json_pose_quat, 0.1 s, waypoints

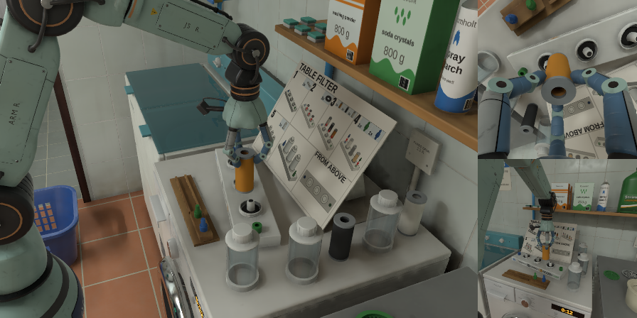R 451 28 169, 0 1 -100, 86 50 1, 37, tips 0 -25 146, 24 14 146, -22 13 146. Base. Camera 169 -694 659, 29 79 -54, 94 -35 0
{"arm": {"position": [0.451, 0.028, 0.169], "rotation": [0.001, -0.498, -0.867, -0.004], "gripper": 0.037, "thumb": [0.000, -0.025, 0.146], "index": [0.024, 0.014, 0.146], "middle": [-0.022, 0.013, 0.146]}, "base": [0.000, 0.000, 0.000]}

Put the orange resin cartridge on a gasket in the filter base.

{"arm": {"position": [0.456, -0.001, 0.162], "rotation": [-0.002, -0.498, -0.867, -0.001], "gripper": 0.022, "thumb": [0.000, -0.010, 0.140], "index": [0.004, 0.003, 0.137], "middle": [-0.003, 0.002, 0.137]}, "base": [-0.001, 0.000, 0.001]}
